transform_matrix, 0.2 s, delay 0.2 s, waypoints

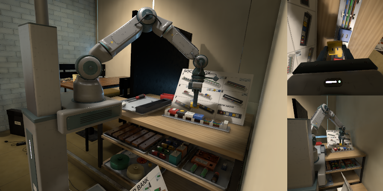R 476 -375 96, 0 0 -100, -92 -39 0, 48. Base. Camera -367 -729 323, 74 64 -22, 66 -75 5
matrix: 0.393 -0.919 0.003 0.476 -0.919 -0.393 0.002 -0.375 -0.001 -0.004 -1.000 0.096; gripper: 0.048
base: 0.000 0.000 0.000

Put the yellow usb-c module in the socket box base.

matrix: 0.264 -0.965 0.001 0.464 -0.965 -0.264 -0.003 -0.420 0.004 0.000 -1.000 0.096; gripper: 0.038
